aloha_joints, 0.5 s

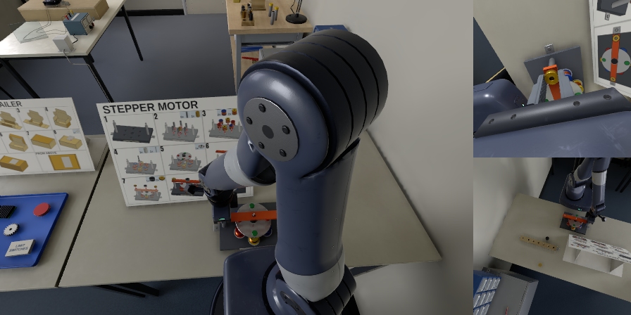R joints -39 25 123 -1 34 -52, 276 174 115, -1 -2 -100, 100 2 -1, 25. Torso joints 590. Base. Head -3 53. Camera 14 149 758, 60 -4 -80, -6 -100 0
[-0.680, 0.436, 2.139, -0.009, 0.586, -0.906, 0.22, 0.590, 0.000, 0.000, 0.000, -0.061, 0.924]

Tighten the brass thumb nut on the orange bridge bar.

[-0.678, 0.438, 2.137, 0.006, 0.578, 0.181, 0.16, 0.590, 0.000, 0.000, 0.000, -0.059, 0.924]
